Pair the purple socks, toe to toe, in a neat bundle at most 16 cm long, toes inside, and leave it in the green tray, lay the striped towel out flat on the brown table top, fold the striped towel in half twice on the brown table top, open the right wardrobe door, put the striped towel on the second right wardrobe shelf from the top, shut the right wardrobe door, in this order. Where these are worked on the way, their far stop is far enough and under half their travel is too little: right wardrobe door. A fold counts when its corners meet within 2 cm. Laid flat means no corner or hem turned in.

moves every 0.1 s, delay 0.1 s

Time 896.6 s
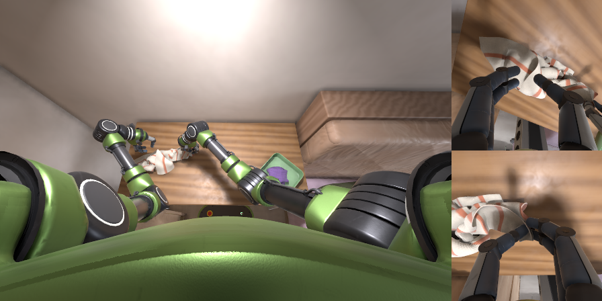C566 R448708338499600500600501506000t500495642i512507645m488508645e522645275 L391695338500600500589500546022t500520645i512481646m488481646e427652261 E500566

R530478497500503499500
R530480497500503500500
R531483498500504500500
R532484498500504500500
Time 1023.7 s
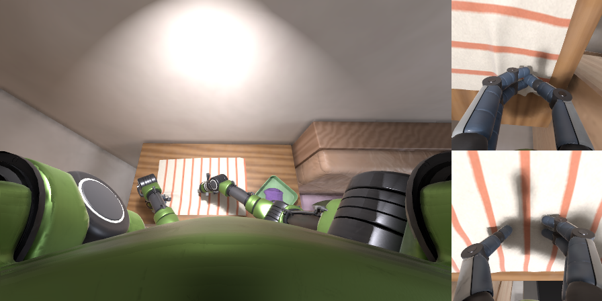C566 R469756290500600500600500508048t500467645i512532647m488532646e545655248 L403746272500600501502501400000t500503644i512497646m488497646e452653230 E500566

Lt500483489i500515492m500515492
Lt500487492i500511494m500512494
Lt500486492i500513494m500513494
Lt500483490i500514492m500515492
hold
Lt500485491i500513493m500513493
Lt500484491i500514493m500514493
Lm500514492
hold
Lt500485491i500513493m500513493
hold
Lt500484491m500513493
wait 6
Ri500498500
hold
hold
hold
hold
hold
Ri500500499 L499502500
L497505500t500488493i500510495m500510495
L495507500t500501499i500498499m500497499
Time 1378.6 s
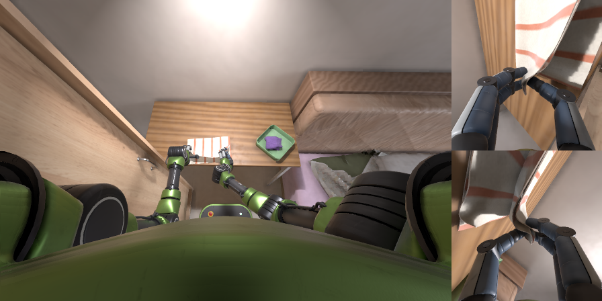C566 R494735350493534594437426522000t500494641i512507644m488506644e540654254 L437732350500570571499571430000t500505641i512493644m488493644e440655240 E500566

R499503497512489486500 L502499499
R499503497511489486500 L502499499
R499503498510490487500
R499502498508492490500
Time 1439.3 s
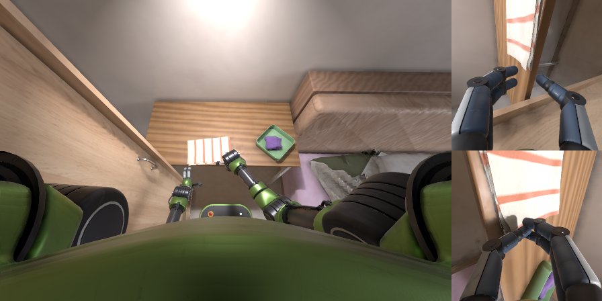C566 R500742344493574567493433574000t500499643i512502645m488503645e545654253 L438741318491546588505589454029t500524645i512478647m488477647e438648208 E500566

hold
R500500499
R500501499
R501503498499500500500
R501503498
R502504499
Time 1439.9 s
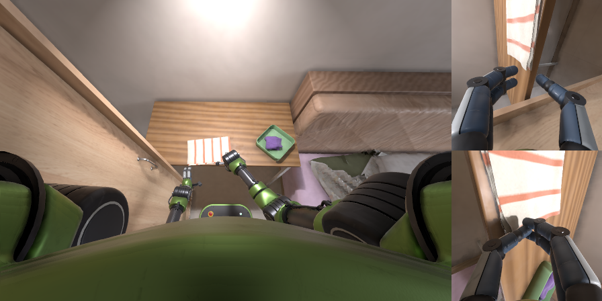C566 R500743343493574567492433574000t500500643i512502645m488502645e545654253 L438741318491546588505589454029t500524645i512478647m488477647e438648208 E500566

R502504499500501499500
R502504499
R502503499
R502502498500500500500
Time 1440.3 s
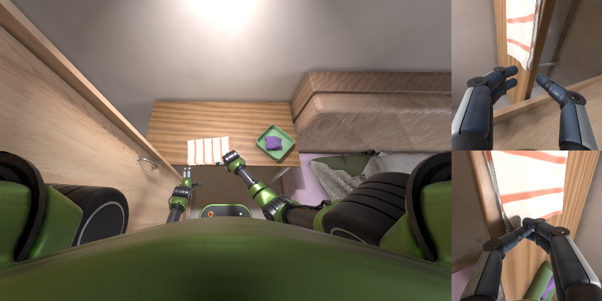C566 R500744343494575566492433574000t500500643i512502645m488502645e545654253 L438741318491546588505589454029t500524645i512478647m488477647e438648208 E500566

R501502498
R501503498
hold
R501502499
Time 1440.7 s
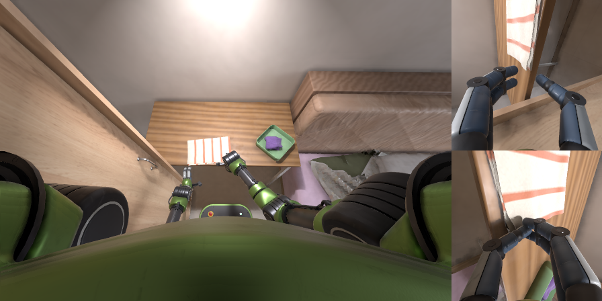C566 R500745343494575566492433574000t500500643i512502645m488502645e545654253 L438741318491546588505589454029t500524645i512478647m488477647e438648208 E500566

hold
R501500499
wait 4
R501500499
R501501498
R501502497
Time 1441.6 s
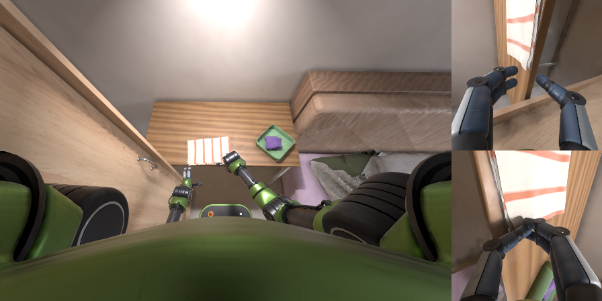C566 R501745343494575566492433574000t500500643i512502645m488502645e545654253 L438741318491546588505589454029t500524645i512478647m488477647e438648208 E500566

R501503496
R501503496
R501503497
R501503498
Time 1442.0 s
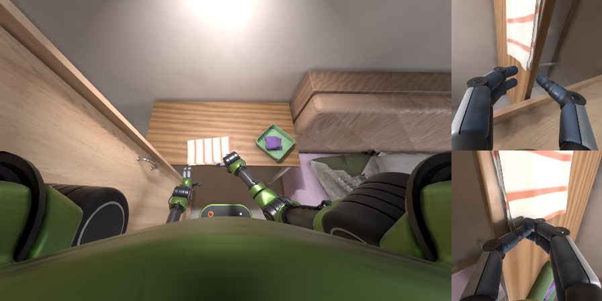C566 R501746342494575566492433574000t500500643i512502645m488502645e545654253 L438741318491546588505589454029t500524645i512478647m488477647e438648208 E500566

R501504499
R501503499
R501502499
hold
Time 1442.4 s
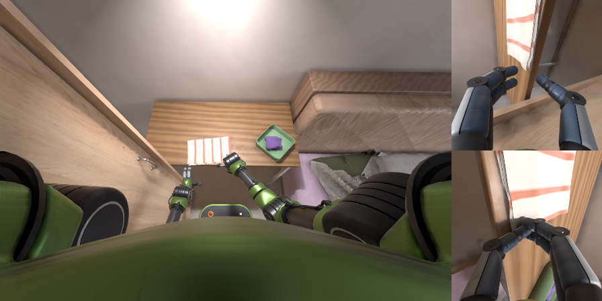C566 R501747342494575566492433574000t500500643i512502645m488502645e545654253 L438741318491546588505589454029t500524645i512478647m488477647e438648208 E500566

hold
hold
R500500500
hold
R500500500
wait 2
E506497
E525488
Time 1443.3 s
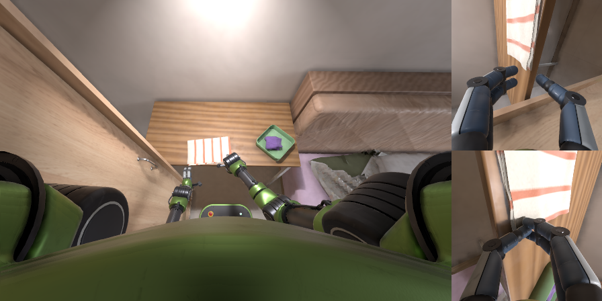C566 R501748342494575566492433574000t500500643i512502645m488502645e545654253 L438741318491546588505589454029t500524645i512478647m488477647e438648208 E500566

E553475
E585460
E614447
E638436
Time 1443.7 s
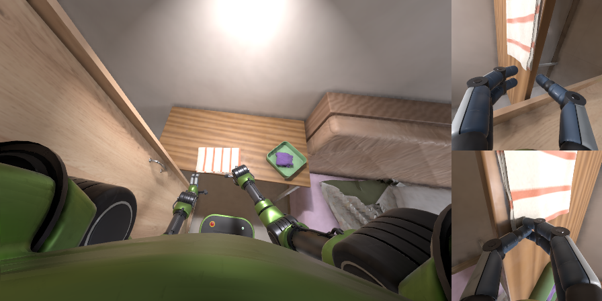C561 R521749337506575566506433574000t500500643i512502645m488502645e547656243 L454743325507546588497589454029t500524645i512478647m488477647e434649217 E510561

E654428
E661425
E658426
E647431
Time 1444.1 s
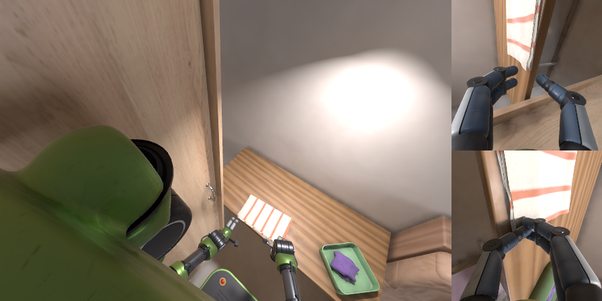C545 R578756299543575551548433557000t500500643i512502645m488502645e545662206 L517749328557546568470589464029t500524645i512478647m488477647e438655252 E546545

E627441
E599454
E566469
hold
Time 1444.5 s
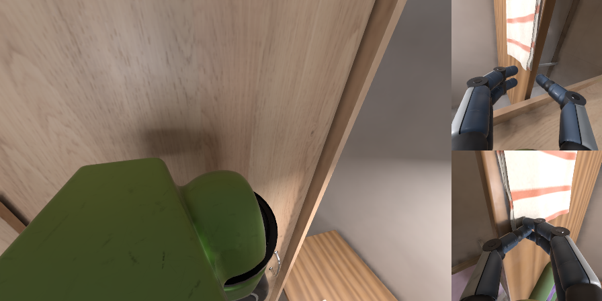C529 R604762240564575519572433521000t500500643i512502645m488502645e525668181 L568755297585546526456589487029t500524645i512478647m488477647e461662277 E579529

hold
hold
hold
hold
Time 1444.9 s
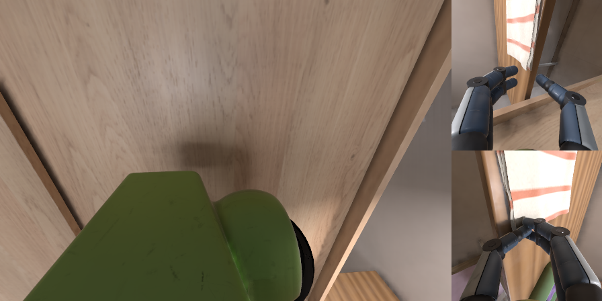C526 R605764226566575511574433512000t500500643i512502645m488502645e519670177 L577757288587546515454589492029t500524645i512478647m488477647e467663281 E586526

hold
hold
R499500500
R499501500
hold
R499502499
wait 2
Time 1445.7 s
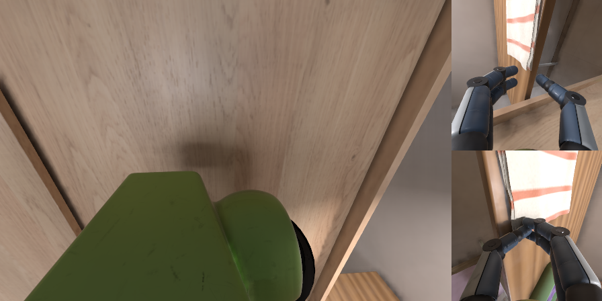C526 R604764226566575511574433512000t500500643i512502645m488502645e520670177 L577757288587546515454589492029t500524645i512478647m488477647e467663281 E586526

hold
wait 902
R500491500
R499484499m500486493
R498480498501499497500t500511493i500490494m500491495
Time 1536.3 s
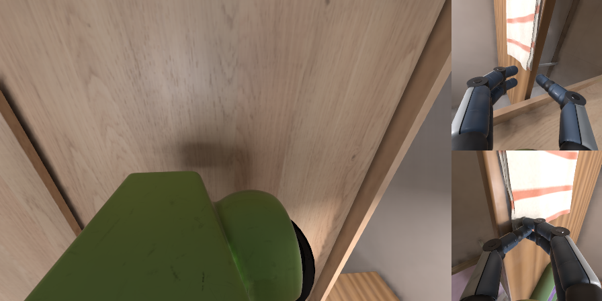C526 R604764226566575511574433512000t500500643i512502645m488502645e519670177 L577757288587546515454589492029t500524645i512478647m488477647e467663281 E586526

R495481496501499495500t500499500i500500499m500500499
R492486492502498490500t500488503i500510501m500509502
R489489489503497486500t500491503i500507502m500506502
R485494484504496483500t500487502i500511501m500510501
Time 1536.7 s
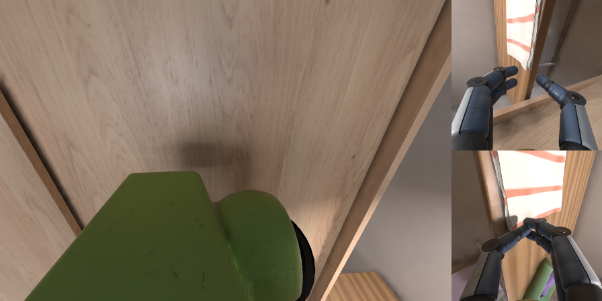C526 R604758225569572512571430513000t500497643i512504645m488505645e515670174 L577757288587546515454589492029t500524645i512478647m488477647e467663281 E586526

R482495481504496482500t500494501i500505501m500505501
R480497479504496482500t500493500i500507500m500507500
R478498478505496482500t500497500i500504500m500504500
R479499479505496482500t500495500i500505500m500506500
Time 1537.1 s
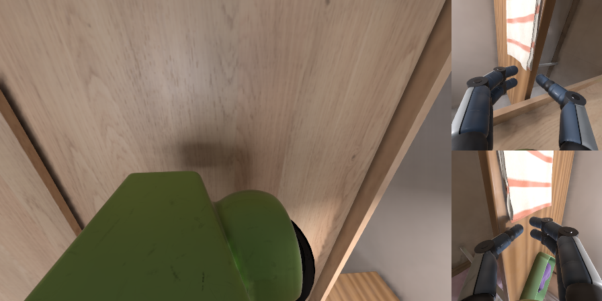C526 R599756220580558517556418512011t500485646i512513647m488513647e504670166 L577757288587546515454589492029t500524645i512478647m488477647e467663281 E586526

R480500480505496481500m500504500
R482503483504496481500t500495500i500505500m500505500
R483507485504496482500
R486512489505496483500t500496500i500504500m500504500
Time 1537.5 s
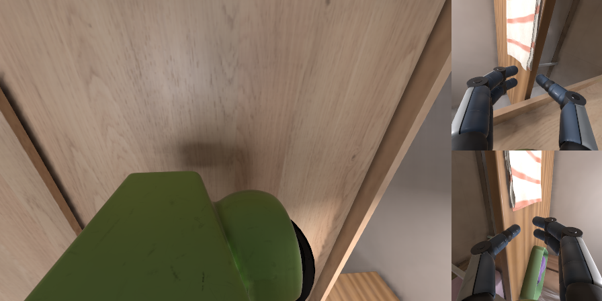C526 R594756214589540523539408510021t500480646i512518647m488519647e496668159 L577757288587546515454589492029t500524645i512478647m488477647e468663281 E586526

R489516491505497485500t500497500i500503500
R492516494504497487500
R493514497503497490500
R495510499502498494500
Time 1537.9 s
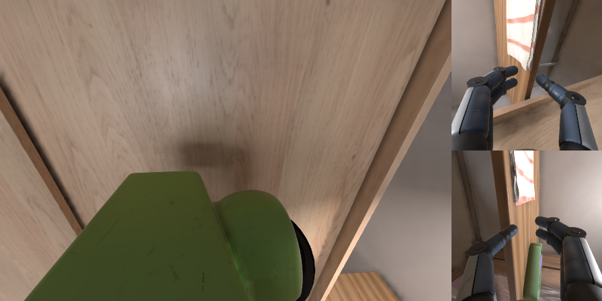C526 R590759211593523527522403507029t500476646i512522647m488522647e496668158 L577757288587546515454589492029t500524645i512478647m488477647e468663281 E586526

hold
hold
R499500500
hold
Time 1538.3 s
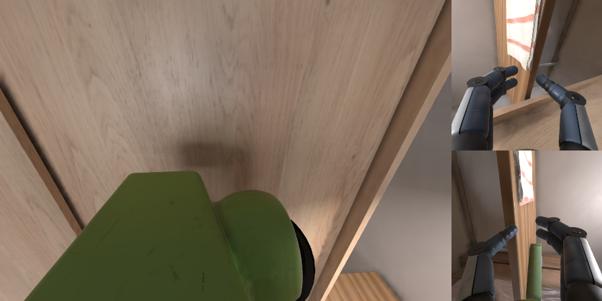C526 R589762211594517529517402505029t500476646i512523647m488523647e497669159 L577757288587546515454589492029t500524645i512478647m488477647e467663281 E586526

hold
R499498496503502501500 L498501500500500501500
R497495492505504502500t500499500i500501500m500501500 L496501500500500502500
R494491487509506504500 L493502500500501504500
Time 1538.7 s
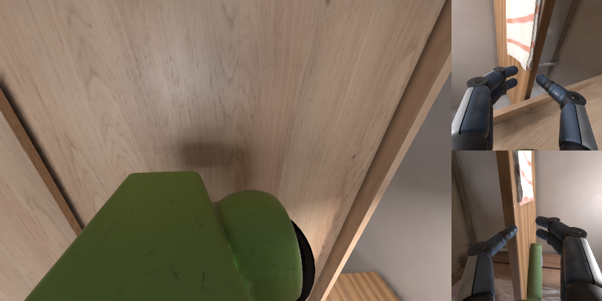C526 R589762210594517529517402504029t500476646i512523647m488523647e497669159 L576757288587547515454588492029t500524645i512478647m488477647e467663281 E586526

R492488483512508505500t500499500i500502500m500502500 L490502499499501505500
R490484478516511506500i500501500m500501500 L488503498499502506500
R490482476518512507500t500499500i500501500m500501500 L486503497499502506500
R491479476519513507500m500501500 L486504497499502507500
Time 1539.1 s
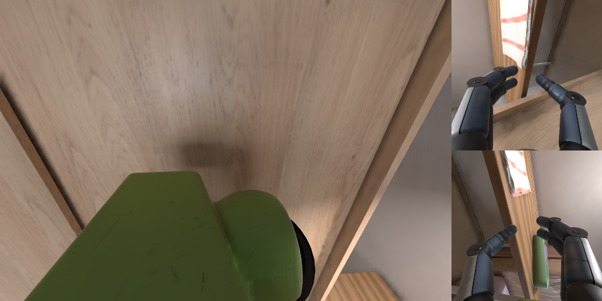C526 R586758205595520522522403489032t500475646i512524647m488524647e491667156 L573758287585552513449586492029t500524645i512478647m488477647e466663280 E586526

R493478477519514507500t500499500i500501500 L486504497499502507500
R496476480520514507500m500501500 L486505497499502508500
R498475482520514507500t500499500i500501500m500501500 L486505497499501508500
R500475484520514507500i500501500 L486504497499501508500
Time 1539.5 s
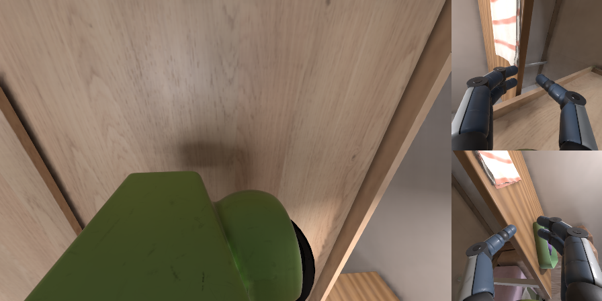C526 R585751198596524513527410466034t500474646i512525647m488525647e482664154 L569759287581558511442581493029t500524645i512478647m488477647e465662280 E586526

R502475486520514507500t500499500i500501500m500501500 L485504496499501508500
R502476487520514507500i500501500m500501500 L485505496499502508500
R502475488520513507500t500499500i500501500m500501500 L485506496499502508500
R502475488520513507500m500501500 L486506497499501508500
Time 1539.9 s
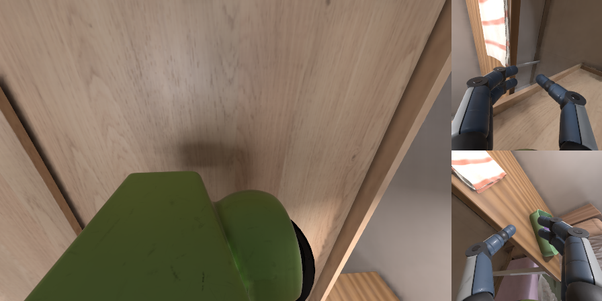C526 R585744193595530504527422444036t500473646i512526647m488526647e474661156 L564761285576565509436576493029t500524645i512478647m488477647e464662280 E586526

R502475488520513507500t500499500i500501500m500501500 L487506497499501508500
R502476488520514507500m500501500 L486507497499501508500
R503476488520514508500t500499500i500502500m500501500 L486508497499502507500
R503475488520514508500t500499500m500501500 L485508498499502507500
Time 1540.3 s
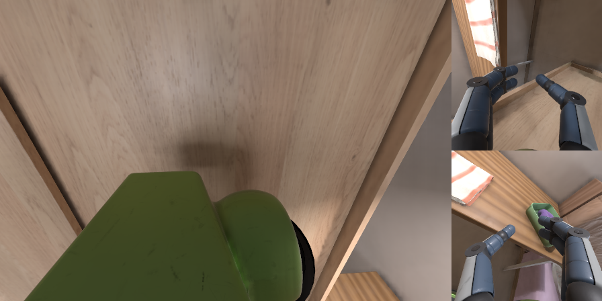C526 R585737189593537497523438425037t500472646i512527647m488527647e467659160 L560763284570571508429570493029t500524645i512478647m488477647e463661280 E586526

R504475489520513507500t500498500m500501500 L485508498500501508500
R503475490520514507500t500499500m500501500 L486508499500501508500
R503475491520514507500t500499500i500501500m500501500 L486508499499501508500
R502474492520514508500m500501500 L487508499499501508500
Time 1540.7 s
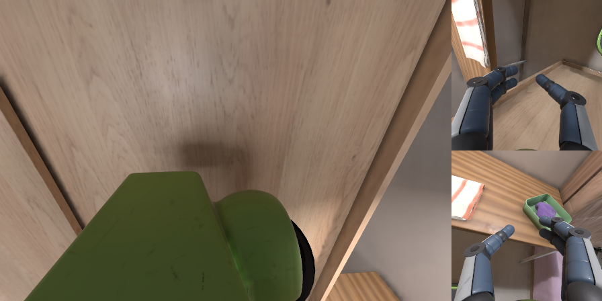C526 R586729185588546493515457411040t500471646i512528647m488528647e463657166 L555766284564576507424564494029t500524645i512478647m488477647e463661281 E586526

R503474492520513508500t500499500m500501500 L487508498499501508500
R503473494520513508500m500501500 L487509498499501508500
R504474495519513507500t500499500i500501500m500501500 L487509498499501508500
R504475496518513507500m500501500 L488508499499501507500
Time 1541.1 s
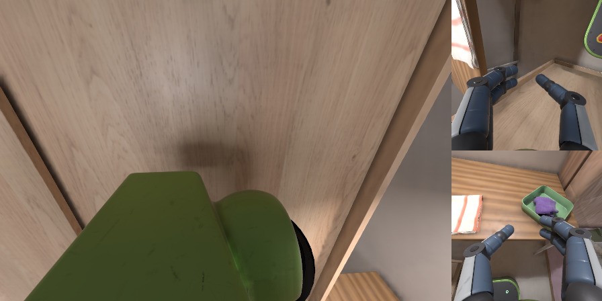C526 R587721183583556491504479402042t500470646i512529647m488529647e461656171 L551769283557582505419558494029t500524645i512478647m488477647e464662280 E586526

R504478496516512506500 L490507499499501507500
R504482497514510505500 L492506499500501506500
R504486498511508504500 L494504499500501504500
L496502499500501503500
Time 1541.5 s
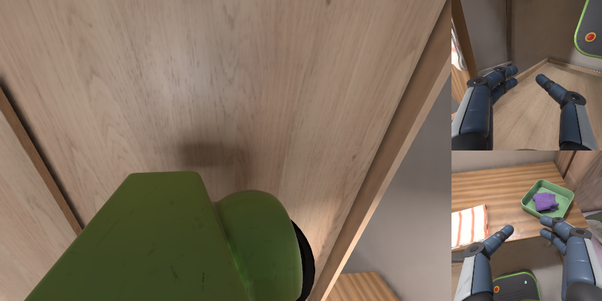C526 R588715182578563491492496400043t500470646i512529647m488529647e460656174 L548771283552586504415552494029t500524645i512478647m488477647e465662280 E586526

hold
L500500500
hold
hold
hold
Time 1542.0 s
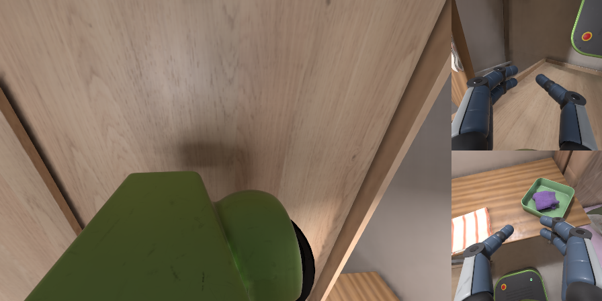C526 R589713181576564491489500401043t500470646i512529647m488529647e461656175 L547771283550587503414550495029t500524645i512478647m488477647e466662280 E586526

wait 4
R501500500 B500500502
B499500506
B498500513
B497500520
R499500500 B496499527
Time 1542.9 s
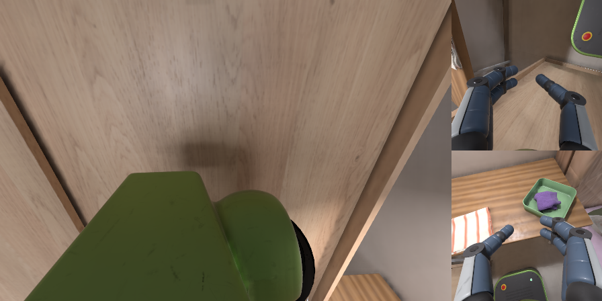C526 R589713181576564491489500401043t500470646i512529647m488529647e461656174 L547771283550587504414550495029t500524645i512478647m488477647e466662280 E586526

B495499533
B495499540
B494499546
B493499552
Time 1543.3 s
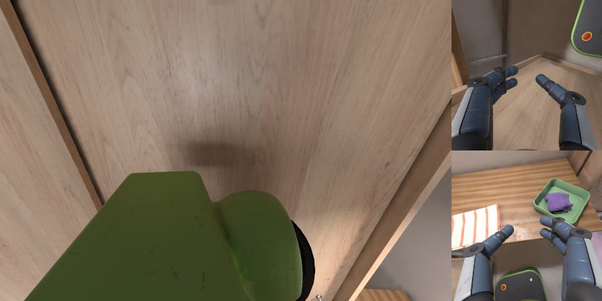C526 R589713181576564491489500401043t500470646i512529647m488529647e461656174 L547771283550587503414550495029t500524645i512478647m488477647e466662280 E586526

B492499558
B491499563
B491498567
B490498571
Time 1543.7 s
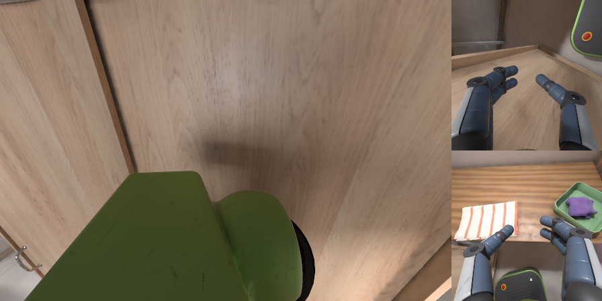C526 R588713181576564491489500401043t500470646i512529647m488529647e461656174 L547771283550587503414550495029t500524645i512478647m488477647e466662280 E586526

B490498576
B489498579
B489498581
B489498583
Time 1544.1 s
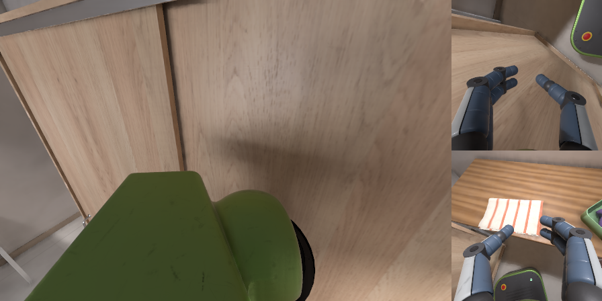C526 R589713181576564491489500401043t500470646i512529647m488529647e461656174 L547771283550587503414550495029t500524645i512478647m488477647e466662280 E586526

B489498585
B488498586
B488498586
B488498586
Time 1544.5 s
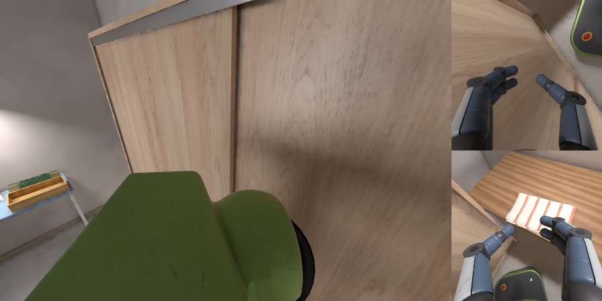C526 R589713181576564491489500401043t500470646i512529647m488529647e461656174 L547771283550587503414550495029t500524645i512478647m488477647e466662280 E586526

B488498585
B488498584
B489498582
B489498580
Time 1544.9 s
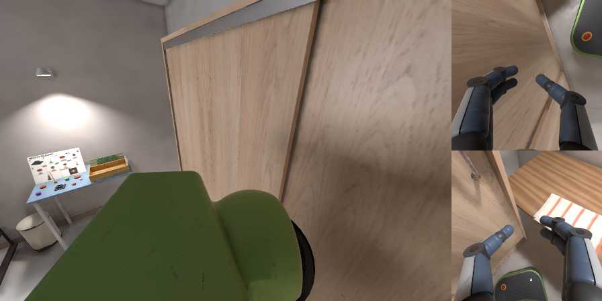C526 R589713181576564491489500401043t500470646i512529647m488529647e461656174 L547771283550587503414550495029t500524645i512478647m488477647e466662280 E586526

B490498576
B490498573
B491498569
B491498564
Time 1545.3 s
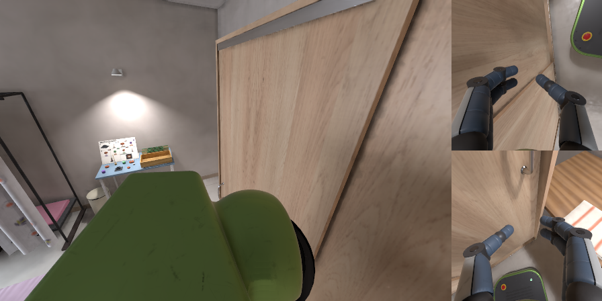C526 R589713181576564491489500401043t500470646i512529647m488529647e461656174 L547771283550587503414550495029t500524645i512478647m488477647e466662280 E586526

B492499559
B492499554
B493499549
B494499543
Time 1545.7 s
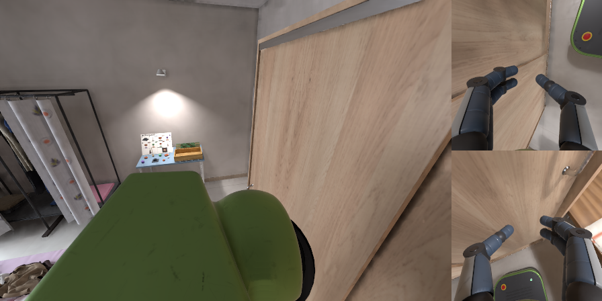C526 R589713181576564491489500401043t500470646i512529647m488529647e461656174 L547771283550587503414550495029t500524645i512478647m488477647e466662280 E586526

B495499536
B496499529
B497500523
B498500516
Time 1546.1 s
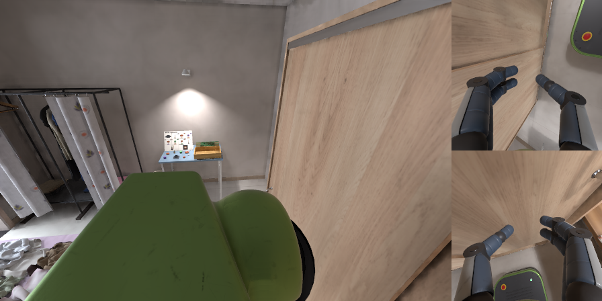C526 R589713181576564491489500401043t500470646i512529647m488529647e461656174 L547771283550587503414550495029t500524645i512478647m488477647e466662280 E586526

B499500509
hold
hold
hold
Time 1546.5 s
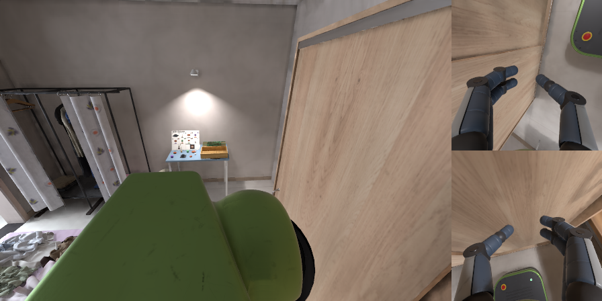C526 R589713181576564491489500401043t500470646i512529647m488529647e461656174 L547771283550587503414550495029t500524645i512478647m488477647e466662280 E586526

E495501
E480504
E454509
E424515
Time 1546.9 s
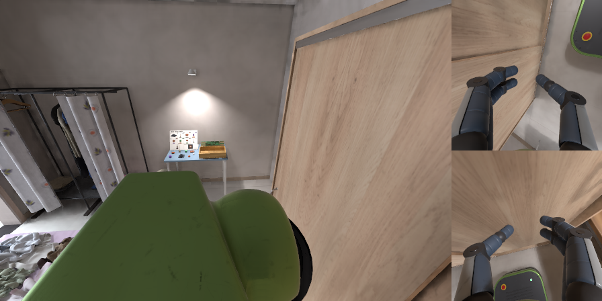C526 R590713184577564493491500400043t500470646i512529647m488529647e462656174 L546771284550587505414550493029t500524645i512478647m488477647e465662279 E585526

E395521
E370526
E351530
E338533
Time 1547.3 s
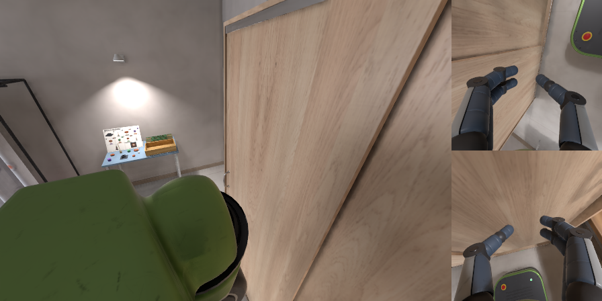C531 R598711223573564523530500405043t500470646i512529647m488529647e484654165 L519769299544587523423550461029t500524645i512478647m488477647e446660264 E562530

E333534
E335533
E344531
E361527
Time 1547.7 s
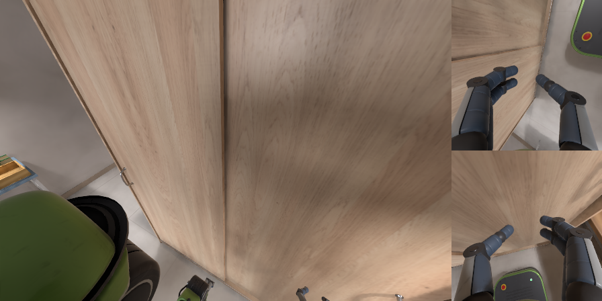C539 R576708291541564565584500446043t500470646i512529647m488529647e525650173 L466766298519587546466550420029t500524645i512478647m488477647e433657224 E522539

E384523
E413517
E445511
hold
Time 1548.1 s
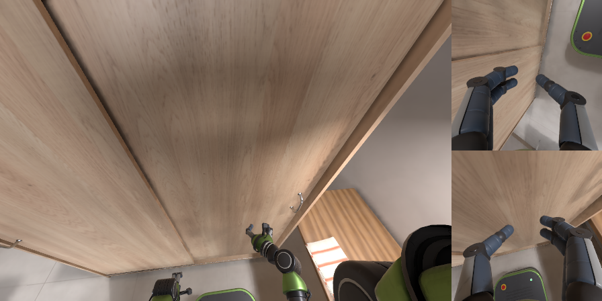C545 R531705324502564577600500498043t500470646i512529647m488529647e548648197 L433763274492587549512550414029t500524645i512478647m488477647e443655193 E491545

hold
hold
hold
hold
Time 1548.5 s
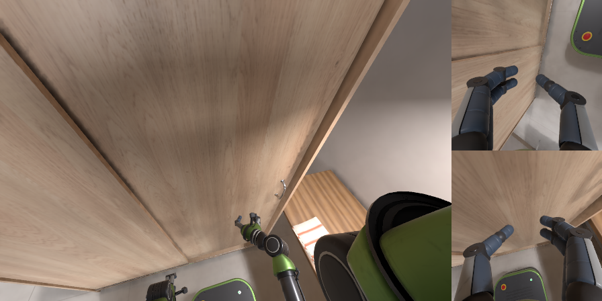C546 R521705327495564577600500507043t500470646i512529647m488529647e551647203 L429763268488587548521550416029t500524645i512478647m488477647e447654189 E486546

hold
R499500503498499500500
R499499507496498500500
R499498513493497499500
R500497518491496499500
R502498521488496498500
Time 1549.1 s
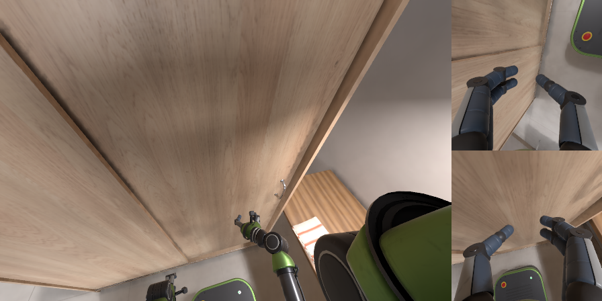C546 R521705329493566574600500509043t500470646i512529647m488529647e550649205 L429763268488587549521550416029t500524645i512478647m488477647e447654189 E486546

R504499521486495498500
R507499519485494498500
R511499515486494498500
R517499512489496499500
